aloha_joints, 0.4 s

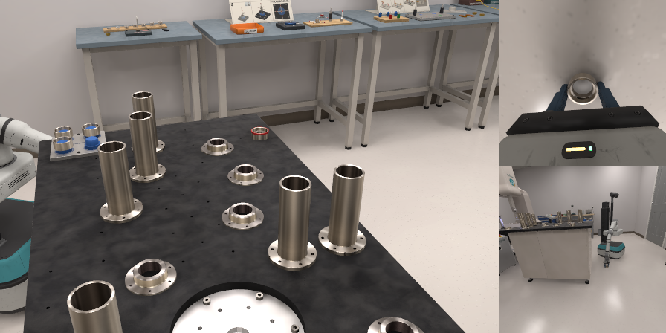R joints 80 106 53 0 22 129, 153 -536 19, 0 1 -100, 49 87 1, 56. Torso joints 145. Base. Camera -1361 -1413 1420, 86 20 -46, 22 -97 -1
[1.399, 1.842, 0.923, 0.002, 0.386, 2.251, 0.51, 0.145, 0.000, 0.000, 0.000]

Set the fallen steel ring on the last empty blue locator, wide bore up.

[1.399, 1.847, 0.917, 0.002, 0.387, 2.251, 0.42, 0.164, 0.000, 0.000, 0.000]
